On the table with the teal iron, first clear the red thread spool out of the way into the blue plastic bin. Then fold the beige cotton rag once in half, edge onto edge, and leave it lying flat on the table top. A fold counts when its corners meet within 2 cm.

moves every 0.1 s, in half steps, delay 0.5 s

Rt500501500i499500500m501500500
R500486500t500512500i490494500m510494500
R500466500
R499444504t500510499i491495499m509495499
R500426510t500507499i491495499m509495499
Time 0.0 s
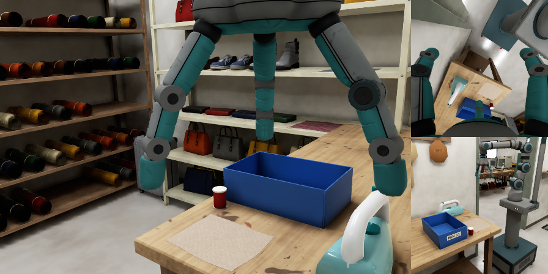C515 R512525327500600500423500563185t500394679i591553679m409553679e409456299

R500418529t500506500i490495500m510494500
R497420550502498500500t500506500i490494500m510494500
R496442571506494499500t500506500i489494500m511494500
R496470589510492498500t500507500i490494500m510494500
R496500599510490498500t500508500i490494500m510494500
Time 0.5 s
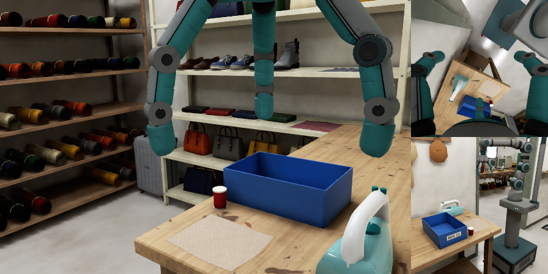C515 R512516328500600500423500563165t500407679i580546679m420546679e409456299

R494520600510490498500t500508500i490494500m510494500
R494532600512492497500t500509500i490494500m510494500
R496536599512492497500t500509500i490494500m510494500
R496536597510492498500t500509500i490494500m510494500
R496538597510492498500t500509500i490494500m510494500
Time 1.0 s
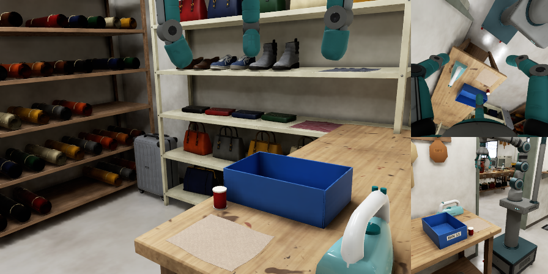C515 R512501346502600504420499560134t500418679i564537679m436537679e414454300

R496538597510492498500t500511500i490494500m510494500
R496538597510492498500t500512500i490494500m511494500
R496536597512492497500t500512500i496497500m505498500
R496538597512492497500t500512500i496497500m505498500
R496540597510492498500t500512500i497498500m503498500
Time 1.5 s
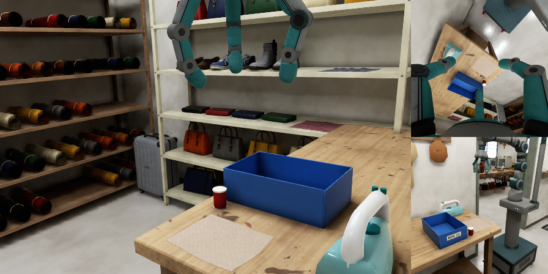C515 R510509373504599512415497553102t500432679i549529679m451528679e421454303

R496538597510492498500t500503500i495497499m505497499
R496536597510494498500t500512496i480489493m519489493
R496538597512494497500t500505499i494497498m506496498
R496540597511492495500t500516496i485492494m515491494
R497538595509492496500t500498502i510506504m489506504
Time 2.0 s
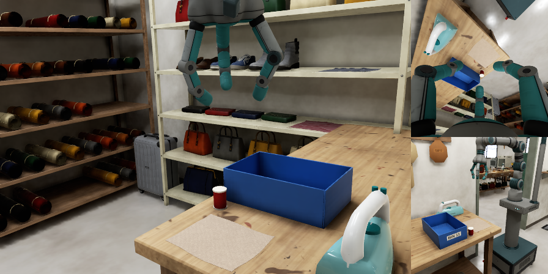C515 R509519401504598520411495546074t500450679i539522679m462523679e428454311

R498538597510492498500
R496538597512492497500
R497540595512492497500m495503501
R497542595510492498500
R496550591509492496500
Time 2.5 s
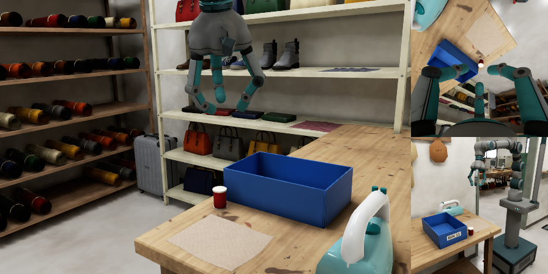C515 R507529428505596528408494539041t500465676i524514674m476514674e435457324

R497558587511492495500
R499568576512492497500
R499580566510494498500
R500590553
R499598539504498499500
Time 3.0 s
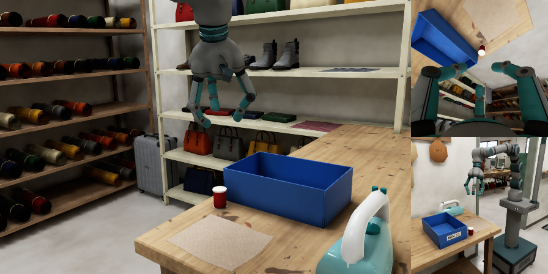C515 R506539455504593535405493531064t500458679i536521679m464521679e441463341

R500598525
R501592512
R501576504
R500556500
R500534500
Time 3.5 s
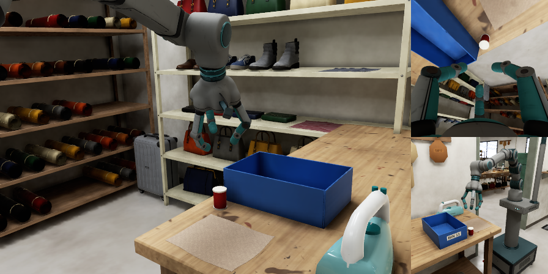C515 R505560473504591541404493526064t500458679i536521679m464521679e445473355

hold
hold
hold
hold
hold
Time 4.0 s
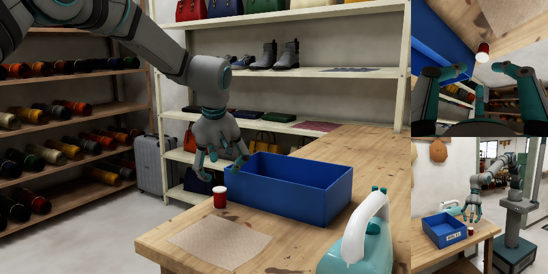C515 R505581476504591542403493525064t500458679i536521679m464521679e448480362

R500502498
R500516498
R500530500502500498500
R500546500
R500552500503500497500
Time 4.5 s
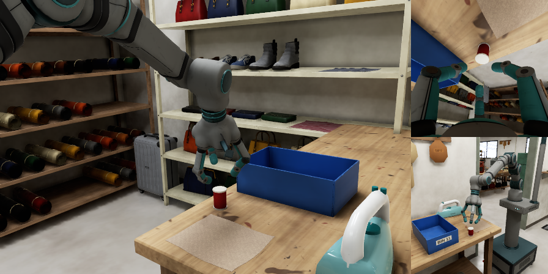C515 R505581476504591542403493525064t500458679i536521679m464521679e448480362

R500554498503500497500
R500548498503498497500
R500540500502498498500
R500526500502500498500
R498514500
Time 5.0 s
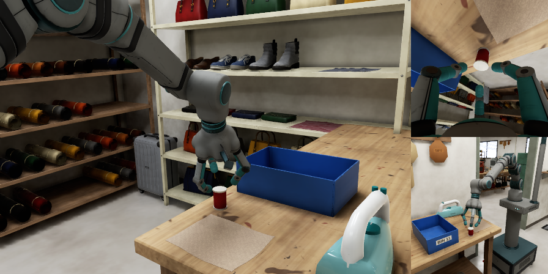C515 R505589476505590543403494525064t500458679i536521679m464521679e448482364

R500504498
hold
hold
Rt500505500i495497500m505497500
Rt500511500i489494500m510494500
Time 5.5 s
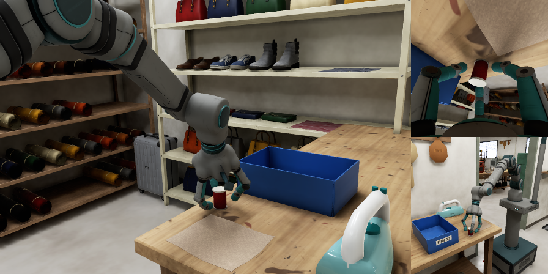C515 R505600476507589545403496524064t500458679i536521679m464521679e449486366

Rt500511500i489494500m510494500
Rt500511500i489494500m510494500
Rt500505500i499499499m504498500
Rt500503499i495497498m505497498
Rt500507496i489494494m510494494
Rt500509495i486492493m512492493
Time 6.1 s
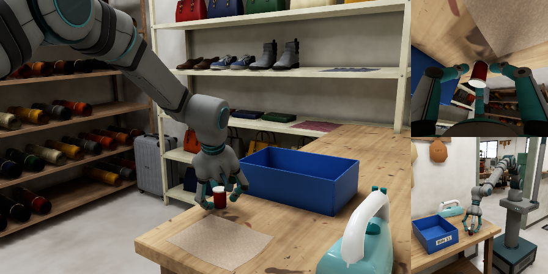C515 R505600476507589545403496524050t500465679i530517679m470518679e449486366

R500498500t500507497i490494495m509495496
R500482500t500507497i490494495
R500462500t500508496i488493494m510494495
R500440502t500510496i487492493m511493494
R500424500i486491493m512493494
